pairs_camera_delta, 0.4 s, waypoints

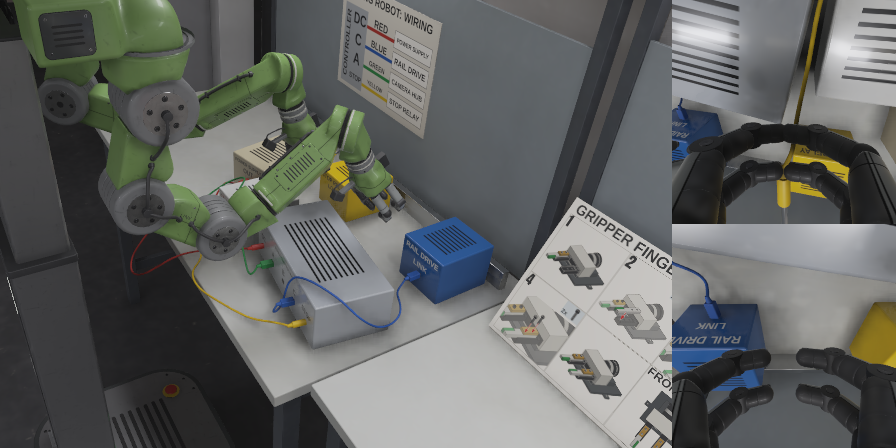R 106 -35 1405, 36 58 73, -55 -50 67, 20, tips 18 -18 131, 18 18 131, -18 18 131, -18 -18 131. L -51 -114 1456, 25 78 58, -56 -37 74, 0, tips 19 4 131, 18 -5 132, -18 -8 129, -18 8 129. Base. Camera 1726, 7 -82 -57

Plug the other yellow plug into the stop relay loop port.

R: position x=+0 y=+0 z=-1 grip=+1 thumb thumb_x=+0 thumb_y=+0 thumb_z=+0 index index_x=+0 index_y=+0 index_z=+0 middle middle_x=+0 middle_y=+0 middle_z=+0 ring ring_x=+0 ring_y=+0 ring_z=+0 | L: position x=+0 y=+0 z=-1 thumb thumb_x=+0 thumb_y=-16 thumb_z=-13 index index_x=+0 index_y=+27 index_z=-22 middle middle_x=+0 middle_y=+22 middle_z=-16 ring ring_x=+0 ring_y=-22 ring_z=-16 | base forward=+8 left=+2 turn_left=+0.0
